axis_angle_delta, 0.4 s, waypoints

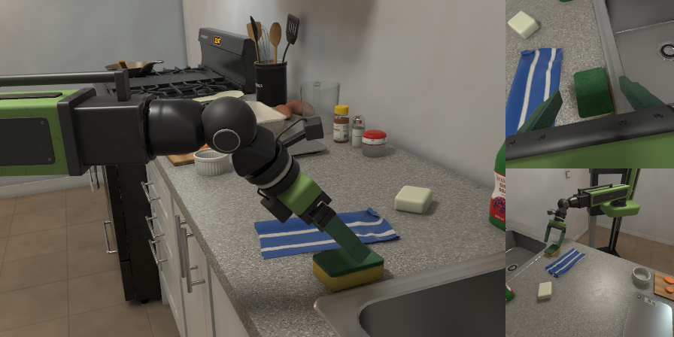R 397 -649 71, 47 -44 -76, -68 -73 0, 99. Camera -285 -849 435, 84 42 -33, 43 -90 -5

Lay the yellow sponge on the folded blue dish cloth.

position: 0.6 -0.6 -4.2; rotation: 0.69 0.73 0.00 18.2
